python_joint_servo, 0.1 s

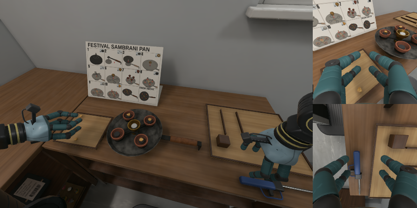R joints 65 74 -53 137 94 -103 59, 334 -247 105, 0 0 -100, 100 4 0, 66, tips 19 -41 132, 19 41 131, -19 41 131, -19 -41 131. L joints 80 138 -98 136 147 -34 14, 343 376 114, 74 -47 -48, -53 -85 0, 17, tips 19 17 131, 19 -17 131, -19 -17 131, -19 17 131. Torso joints 550. Base. Head 12 45. Camera 131 17 493, 69 15 -71, 21 -98 0
right.servo_j([1.133, 1.288, -0.927, 2.390, 1.648, -1.806, 1.030])
right.gripper.move(0.066)
right.move_thumb(0.019, -0.041, 0.132)
right.move_index(0.019, 0.041, 0.131)
right.move_middle(-0.019, 0.041, 0.131)
right.move_ring(-0.019, -0.041, 0.131)
left.servo_j([1.388, 2.406, -1.715, 2.369, 2.564, -0.586, 0.244])
left.gripper.move(0.017)
left.move_thumb(0.019, 0.017, 0.131)
left.move_index(0.019, -0.017, 0.131)
left.move_middle(-0.019, -0.017, 0.131)
left.move_ring(-0.019, 0.017, 0.131)
torso.move(0.550)
base.move(0.000, 0.000, 0.000)
head.move(0.210, 0.784)

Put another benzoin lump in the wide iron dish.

right.servo_j([1.133, 1.287, -0.927, 2.391, 1.647, -1.806, 1.030])
right.move_middle(-0.019, 0.042, 0.131)
right.move_ring(-0.019, -0.042, 0.131)
left.servo_j([1.409, 2.466, -1.850, 2.354, 2.542, -0.506, 0.183])
left.move_thumb(0.019, 0.016, 0.132)
left.move_index(0.019, -0.016, 0.131)
left.move_middle(-0.019, -0.016, 0.132)
left.move_ring(-0.019, 0.017, 0.132)
